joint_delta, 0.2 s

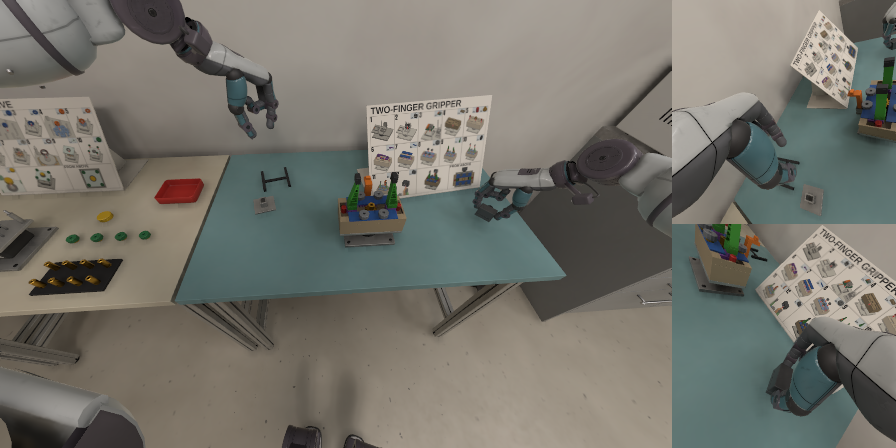R joints 103 66 -89 93 110 -47 -40, 743 -353 67, 2 5 -100, 57 82 5, 24, tips 21 26 153, 22 87 155, 9 55 79. L joints 147 69 -114 116 89 -56 24, 678 286 298, 0 0 -100, -90 44 0, 19, tips 21 -31 153, 22 -86 155, 8 -54 92. Torso joints 458. Base. Head 11 51. Camera 203 14 561, 62 12 -77, 18 -98 0

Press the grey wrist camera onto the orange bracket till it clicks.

R512499491518458520577485t501516497i502485497m500500500 L500500500500500500499499t500500500i500501500m500500500 B500500500
